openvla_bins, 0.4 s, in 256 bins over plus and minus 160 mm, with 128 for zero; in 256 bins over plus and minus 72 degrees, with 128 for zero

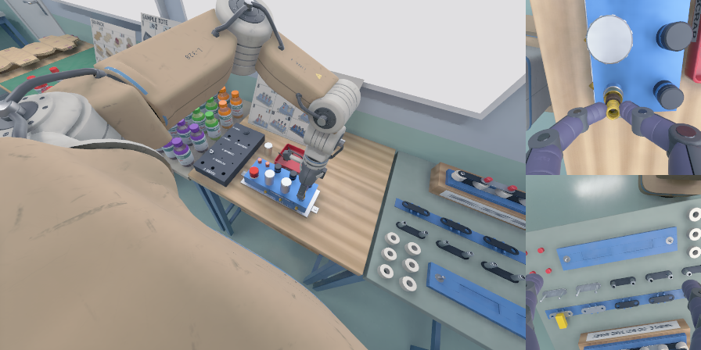R 614 221 212, 0 57 82, -72 -57 40, 126, tips 0 -74 146, 0 74 147. L 130 50 588, 0 57 82, 52 -70 49, 9, tips 0 13 146, 0 -13 146. Base. Head 44 55. Camera 577, 0 -57 -82

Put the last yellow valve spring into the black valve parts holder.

128 128 128 128 128 128 255 128 128 128 128 128 128 128 127 125 128 128 128 0 128 128 128 128 128 128 128 128 128 128 128
